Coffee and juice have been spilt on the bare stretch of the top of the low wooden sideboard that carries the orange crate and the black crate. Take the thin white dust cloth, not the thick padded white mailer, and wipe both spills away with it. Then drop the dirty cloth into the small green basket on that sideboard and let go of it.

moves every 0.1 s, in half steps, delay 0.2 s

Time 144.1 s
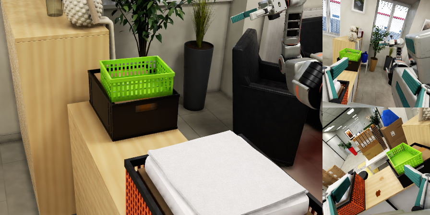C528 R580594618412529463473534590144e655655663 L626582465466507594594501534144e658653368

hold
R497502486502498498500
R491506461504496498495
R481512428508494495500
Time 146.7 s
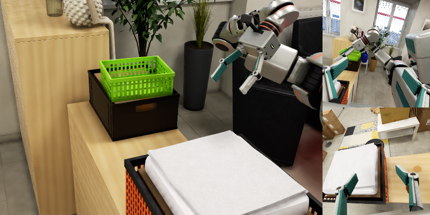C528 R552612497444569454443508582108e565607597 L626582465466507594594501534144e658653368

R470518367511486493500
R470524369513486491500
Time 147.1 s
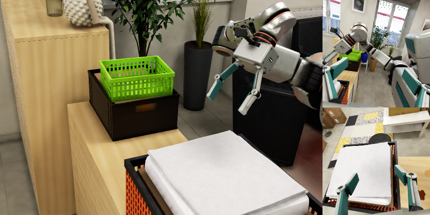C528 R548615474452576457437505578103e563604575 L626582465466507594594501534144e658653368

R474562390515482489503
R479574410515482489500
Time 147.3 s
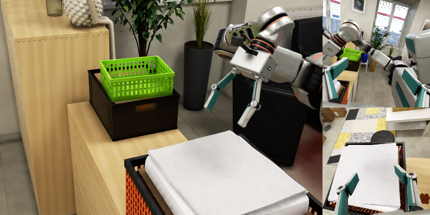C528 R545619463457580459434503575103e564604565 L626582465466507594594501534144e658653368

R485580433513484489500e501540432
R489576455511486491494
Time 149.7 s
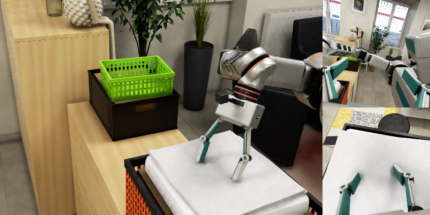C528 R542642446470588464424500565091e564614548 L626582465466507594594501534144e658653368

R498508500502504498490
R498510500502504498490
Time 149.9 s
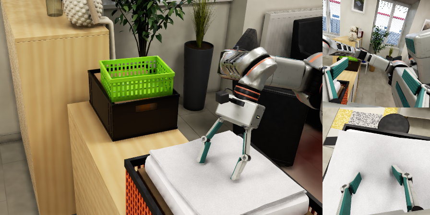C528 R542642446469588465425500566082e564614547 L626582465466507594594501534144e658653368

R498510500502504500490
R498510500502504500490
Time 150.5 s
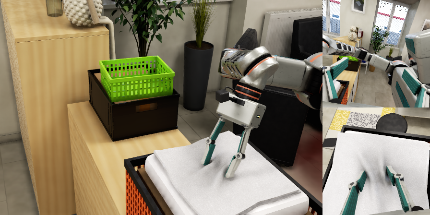C528 R541641446468588465427500568053e565613547 L626582465466507594594501534144e658654368

R500508498502500498490
R500508500500500498490
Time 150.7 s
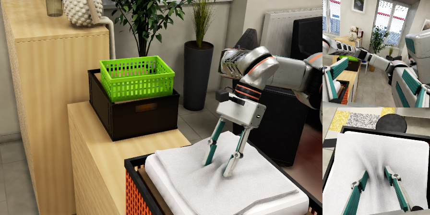C528 R542641446468588466427500569043e565613547 L626582465466507594594501534144e658653368

R500506500500500500490
R498506500500500500490
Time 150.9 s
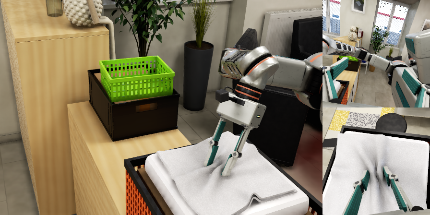C528 R542641446469589466427500569033e565613547 L626582465466507594594501534144e658653368

R498506500502500500490
R498506500502500500490
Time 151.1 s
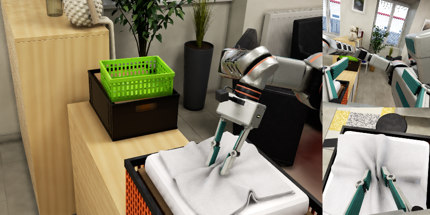C528 R542641446468588466427500569023e565613547 L626582465466507594594501534144e658653368

R500506500502500500490
R500506500500500500490
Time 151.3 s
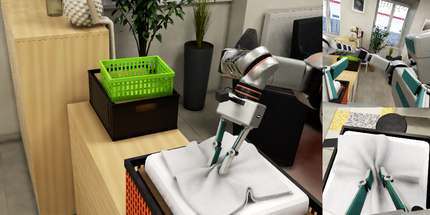C528 R542641446468589466427500568023e565613547 L626582465466507594594501534144e658653368

hold
R498506500500500498492
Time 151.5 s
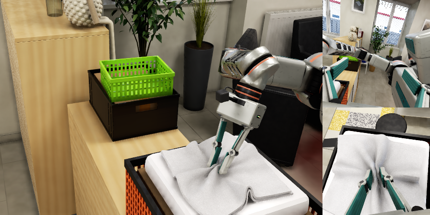C528 R542642446468589466427500569017e565613547 L626582465466507594594501534144e658653368

R498508500500500498492
R500508500500500498492
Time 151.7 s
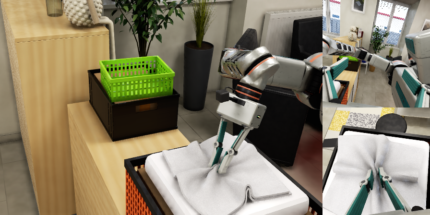C528 R542642446468588466427500569017e565613547 L626582465466507594594501534144e658653368

hold
R500506498502500500493
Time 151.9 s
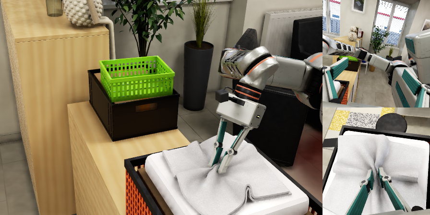C528 R541642446468589466427501569014e565613547 L626582465466507594594501534144e658653368

R500506498502500500493
R500506500502500500493
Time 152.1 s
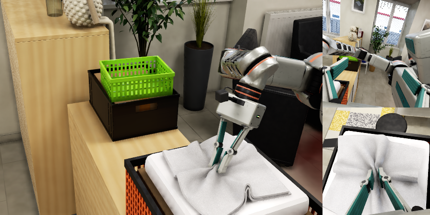C528 R542642446468589466427500569014e565613547 L626582465466507594594501534144e658653368

hold
hold
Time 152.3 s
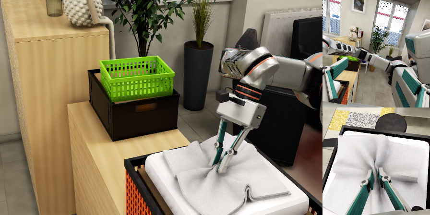C528 R542642446468589466427500569014e565613547 L626582465466507594594501534144e658653368

hold
hold
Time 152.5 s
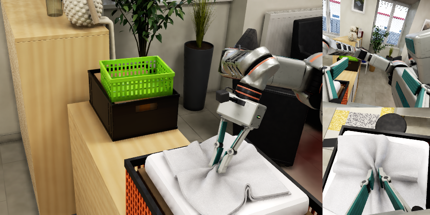C528 R542642446468589466427500569014e565613547 L626582465466507594594501534144e658653368

R498494506500500498500
R495478512
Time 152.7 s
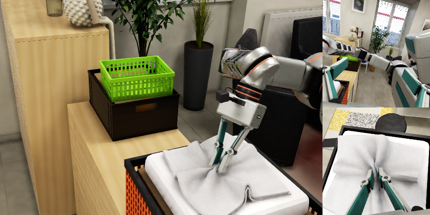C528 R542642446468589466427500569014e565613547 L626582465466507594594501534144e658653368

R494454520
R496432526
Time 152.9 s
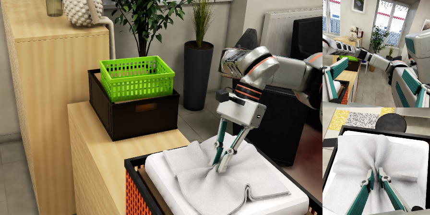C528 R541641447469589467427500569014e565612547 L626582465466507594594501534144e658653368

R497414536500500498500
R495406546500502498500
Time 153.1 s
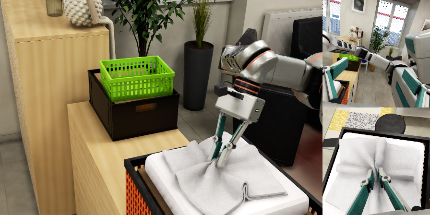C528 R541635449469589466427500569014e566609549 L626582465466507594594501534144e658653368

R491408564500504496500
R490418577502508496500
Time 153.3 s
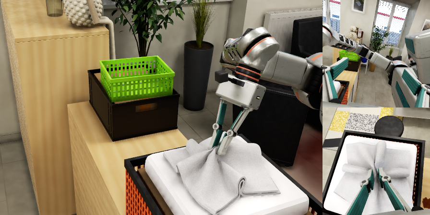C528 R540627452469589467428501569014e567603551 L626582465466507594594501534144e658653368

R491434594502512496500
R488448601502514498500
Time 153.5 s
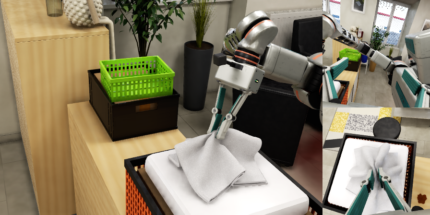C528 R540619459469589467429501570014e568599555 L626582465466507594594501534144e658653368

R486464609502516498500
R483476613502518496500e498488580
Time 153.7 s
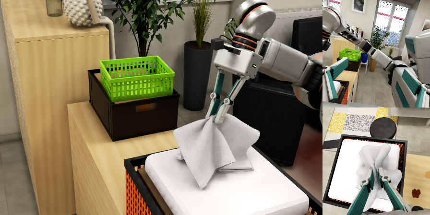C528 R539614468468590469432501573014e568595562 L626582465466507594594501534144e658653368

R483486615504520496500e500496584
R483492615504522496500
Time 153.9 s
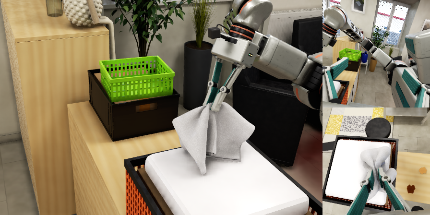C528 R537611478467590471435501576014e568594570 L626582465466507594594501534144e658653368

R486492605504520496500
R489492593502518496500
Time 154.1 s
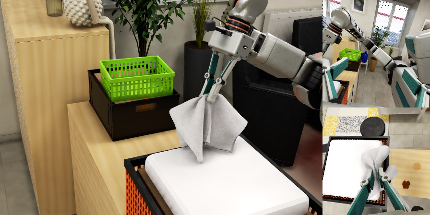C528 R536610488466590473440501580014e568594577 L626582465466507594594501534144e658653368

R491494571502514498500
R494496552502510498500
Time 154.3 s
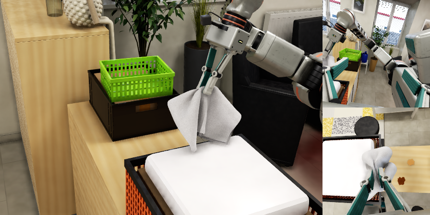C528 R535610497466591476444502583014e568594584 L626582465466507594594501534144e658653368

R498498530
hold
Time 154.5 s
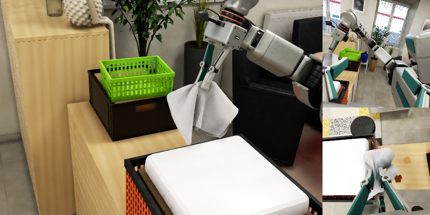C528 R534609502466591477447502585014e569594588 L626582465466507594594501534144e658653368

hold
R498500500500504500500
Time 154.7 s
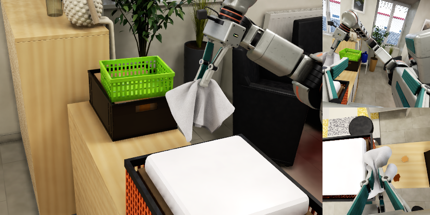C528 R534609504466591477447501585014e569593589 L626582465466507594594501534144e658653368

R500500500
hold
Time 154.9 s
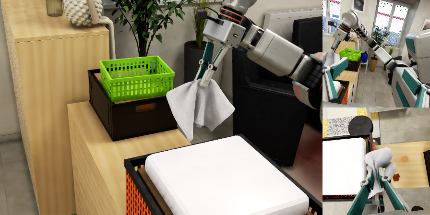C528 R534609504466591478448501585014e569593589 L626582465466507594594501534144e658653368

hold
hold
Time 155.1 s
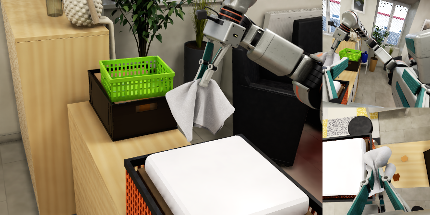C528 R534609504466591478448501586014e569593589 L626582465466507594594501534144e658653368

hold
hold
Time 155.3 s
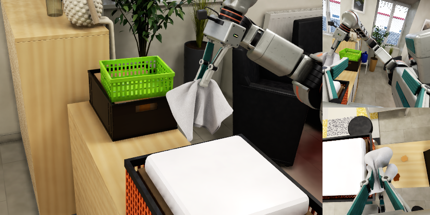C528 R534609504466591478448501586014e569593589 L626582465466507594594501534144e658653368

hold
hold
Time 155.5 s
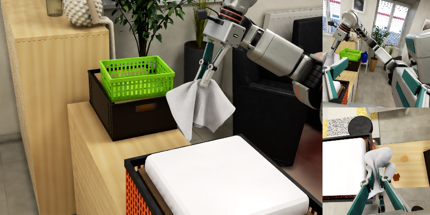C528 R534609504466591478448501586014e569593589 L626582465466507594594501534144e658653368

hold
hold
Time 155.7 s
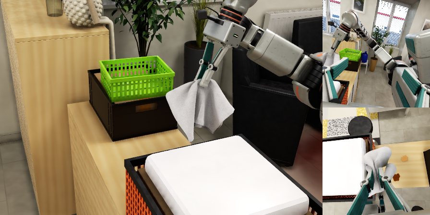C528 R534609504466591478448501586014e569593589 L626582465466507594594501534144e658653368

hold
R497516518502506500500
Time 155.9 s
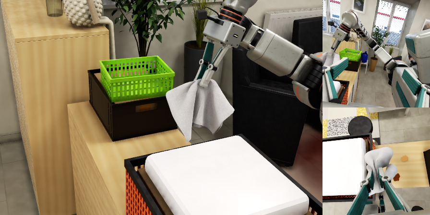C528 R534609504466591478448501586014e569593589 L626582465466507594594501534144e658653368

R495536540502510500500
R493560566500516500500
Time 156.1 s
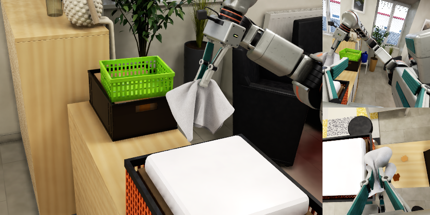C528 R534610504465591478449501586014e569594590 L626582465466507594594501534144e658653368

R492574584500520500500
R491584594502522498500
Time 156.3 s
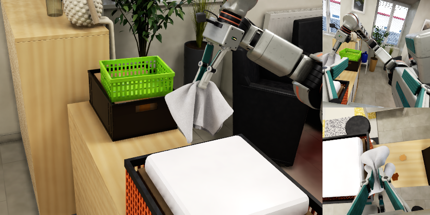C528 R533615509464591480452501588013e569597595 L626582465466507594594501534144e658653368

R491592596502522498500
R489600589502520498500
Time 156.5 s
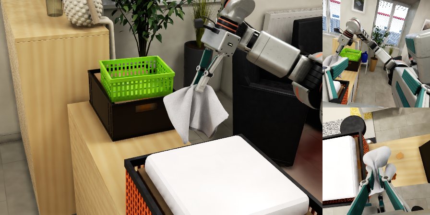C528 R532622518463591482458501591013e569602603 L626582465466507594594501534144e658653368

R490606583502520498500
R491614571502516498500
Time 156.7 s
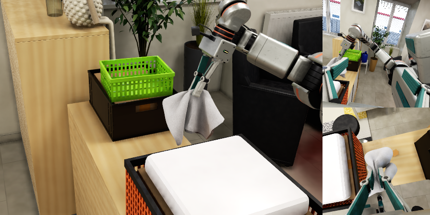C528 R531631526462591484463501593013e570608611 L626582465466507594594501534144e658653368

R491620560502514498500
R493626542502510500500
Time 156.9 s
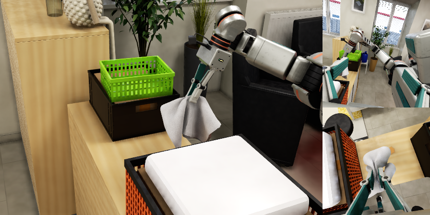C528 R530641533462591487468501595013e571614617 L626582465466507594594501534144e658653368

R496628526500508500500
R499632512
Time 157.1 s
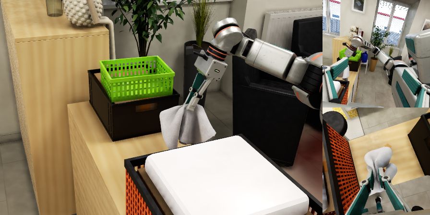C528 R529652537462592488471500596013e573621622 L626582465466507594594501534144e658653368

R502632504
R502634500
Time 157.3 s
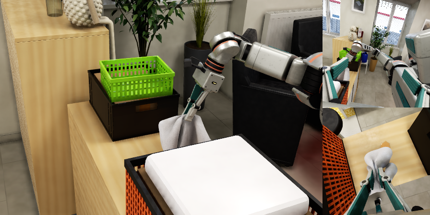C528 R529663539462592489472500596013e574626625 L626582465466507594594501534144e658653368

R502632500
R500622502
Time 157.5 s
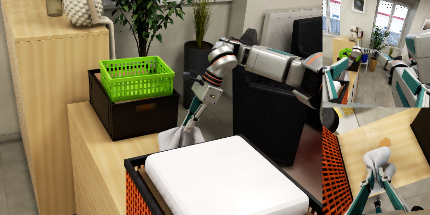C528 R529675539462592489472500596013e574632626 L626582465466507594594501534144e658653368

R502606504
R500584502
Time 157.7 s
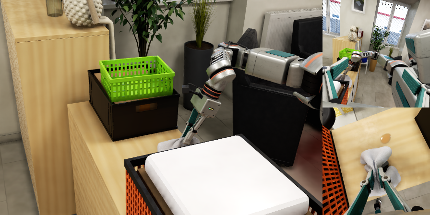C528 R529687539462592489472500596013e575637627 L626582465466507594594501534144e658653368

R500566502
R500548500500500500500
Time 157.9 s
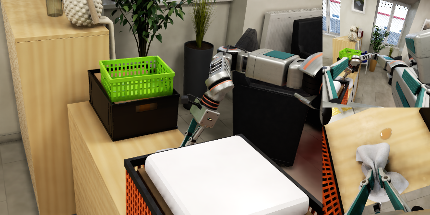C528 R529695539462592489472500596013e575640628 L626582465466507594594501534144e658653368

R502534500
R502520500
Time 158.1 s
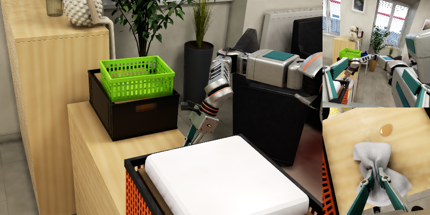C528 R529700539461592488472500596013e576642628 L626582465466507594594501534144e658653368

hold
hold
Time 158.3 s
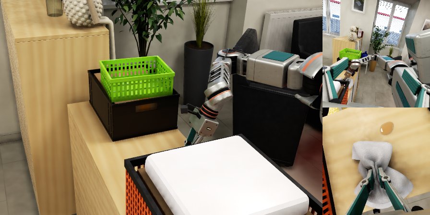C528 R529702539461591488472500596013e576643628 L626582465466507594594501534144e658653368

hold
hold
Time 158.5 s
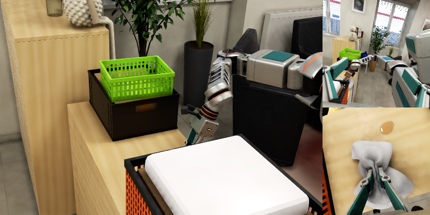C528 R530702539461591488472500596013e576643628 L626582465466507594594501534144e658653368

hold
hold
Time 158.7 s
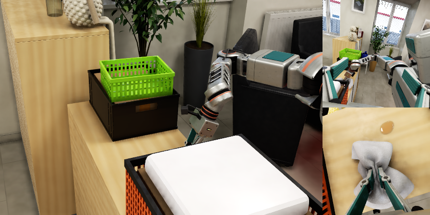C528 R530702539461591488472501596013e576643628 L626582465466507594594501534144e658653368

R504504502
R512506507502502498500
